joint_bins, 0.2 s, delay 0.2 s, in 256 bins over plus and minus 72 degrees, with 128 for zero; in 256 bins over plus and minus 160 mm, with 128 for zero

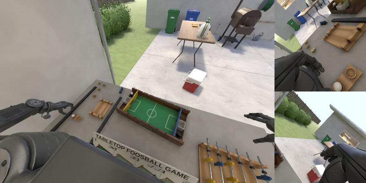R joints 86 108 -98 129 -104 18 -172, 428 -366 295, 38 14 -91, 86 31 41, 81, tips 13 -10 103, 18 89 104, 3 89 105, -11 90 102, -24 88 86. L joints 110 115 -140 78 132 -37 -74, 258 623 80, 0 -1 -100, -98 18 0, 35, tips 12 -16 104, 20 -63 106, 5 -63 105, -8 -34 55, -18 -33 50. Torso joints 792. Base. Camera 124 29 681, 62 24 -75, 36 -93 0

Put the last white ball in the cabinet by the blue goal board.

128 128 128 128 128 128 128 255 128 128 128 128 128 128 128 128 128 128 128 128 128 128 128 138 132 121 125 125 127 124 110 128 128 128 128 128 128 128 128 128 128 128 128 128 128 128 128 128 128 128
